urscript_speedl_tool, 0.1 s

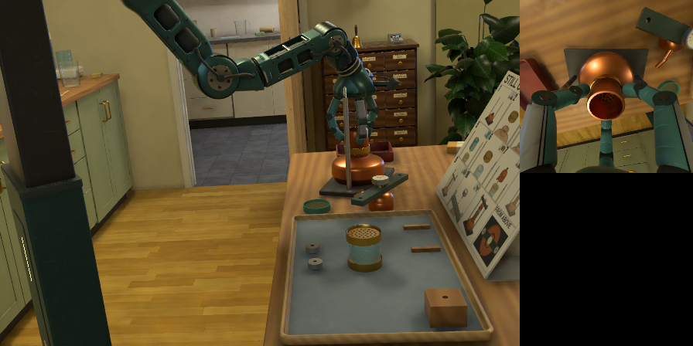R 197 360 1372, 0 100 0, -80 0 -59, 57, tips 0 -37 152, 32 18 152, -32 18 152. Base. Camera 484, -3 30 95, 100 9 0

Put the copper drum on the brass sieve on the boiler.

speedl(in_tool([0.000, 0.000, -0.045, 0.00, 0.00, 0.00]), a=5)
rq_move(135)
set_thumb([0.000, 0.000, 0.000])
set_index([0.000, 0.000, 0.000])
set_middle([0.000, 0.000, 0.000])
set_base([0.000, 0.000, 0.00])
